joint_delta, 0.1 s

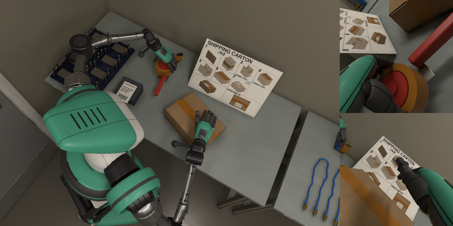R joints 14 40 -14 135 36 -45 10, 493 -94 977, 51 34 -79, 65 45 62, 0, tips 55 104 75, 21 110 122, 4 111 125, -13 109 121, -32 103 103. L joints 95 68 -93 85 116 -57 -58, 559 320 907, 9 6 -99, -44 90 1, 96, tips 15 14 122, 21 -106 124, 4 -104 125, -12 -101 122, -27 -99 105. Torso joints 230. Base. Camera 18 -340 2122, 30 30 -91, 82 -57 8

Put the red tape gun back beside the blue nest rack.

R499501501501500501500501t501500500i500500500m500500500r500500500l499501499 L488490516438520483450493t499470505i498518504m500510501r502507501l499498499 B500500500
